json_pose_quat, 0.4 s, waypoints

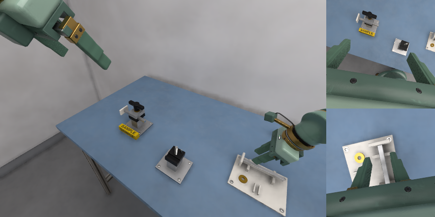R 487 -274 933, 17 33 -93, 88 -47 0, 36. L 417 206 1280, 55 -18 -81, -35 -94 -3, 110. Base. Camera 155 11 1377, 77 10 -63, 13 -99 0
{"right": {"position": [0.487, -0.274, 0.933], "rotation": [0.099, -0.841, -0.507, -0.162], "gripper": 0.036}, "left": {"position": [0.417, 0.206, 1.280], "rotation": [0.038, 0.936, -0.175, 0.302], "gripper": 0.110}, "base": [0.000, 0.000, 0.000]}

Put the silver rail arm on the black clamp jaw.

{"right": {"position": [0.489, -0.270, 0.890], "rotation": [0.099, -0.843, -0.503, -0.162]}}
